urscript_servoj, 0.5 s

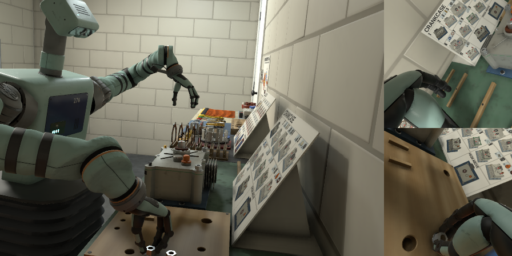R joints 61 86 -57 102 120 -52 -13, 520 -313 899, 0 0 -100, 65 76 1, 12, tips 13 26 105, 18 51 106, 3 50 106. L joints -32 93 71 129 125 -90 53, 365 360 1093, 0 0 -100, -98 19 -1, 66, tips 13 0 105, 20 -79 106, 5 -78 105. Torso joints 201. Camera 741 -872 1241, -26 95 -18, 96 28 6
servoj([1.0580, 1.5050, -1.0035, 1.7765, 2.1026, -0.9065, -0.2248]) # right
rq_move(216) # right
set_thumb([0.013, 0.026, 0.105]) # right
set_index([0.018, 0.051, 0.106]) # right
set_middle([0.003, 0.050, 0.106]) # right
servoj([-0.5536, 1.6267, 1.2439, 2.2513, 2.1853, -1.5714, 0.9335]) # left
rq_move(46) # left
set_thumb([0.013, 0.000, 0.105]) # left
set_index([0.020, -0.079, 0.106]) # left
set_middle([0.005, -0.078, 0.105]) # left
set_torso([0.201])

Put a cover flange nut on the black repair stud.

servoj([1.0842, 1.5240, -0.9895, 1.7839, 2.1342, -0.9462, -0.2040]) # right
rq_move(255) # right
set_thumb([0.013, 0.030, 0.103]) # right
set_index([0.018, 0.049, 0.105]) # right
set_middle([0.004, 0.047, 0.105]) # right
rq_move(45) # left
set_middle([0.006, -0.079, 0.105]) # left
